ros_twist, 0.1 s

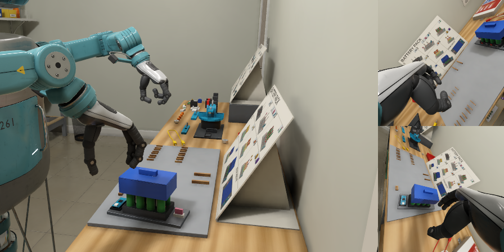R 467 -179 182, 0 3 -100, 74 67 2, 60, tips 15 9 124, 24 84 125, 6 84 125. L 436 266 198, -1 0 -100, -97 25 1, 12, tips 18 -28 107, 18 -66 108, 6 -44 74. Camera 700 -760 442, -14 95 -28, 99 15 2

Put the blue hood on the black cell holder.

right_twist: {linear: {x: -0.043, y: -0.118, z: 0.022}, angular: {x: -0.03, y: 0.02, z: -0.71}}
right_gripper: {position: 0.060}
right_thumb: {thumb_x: 0.000, thumb_y: 0.000, thumb_z: 0.000}
right_index: {index_x: 0.000, index_y: 0.000, index_z: 0.000}
right_middle: {middle_x: 0.000, middle_y: 0.000, middle_z: 0.000}
left_twist: {linear: {x: 0.000, y: 0.000, z: 0.000}, angular: {x: 0.00, y: 0.00, z: 0.00}}
left_gripper: {position: 0.012}
left_thumb: {thumb_x: 0.000, thumb_y: 0.000, thumb_z: 0.000}
left_index: {index_x: 0.000, index_y: 0.000, index_z: 0.000}
left_middle: {middle_x: 0.000, middle_y: 0.000, middle_z: 0.000}
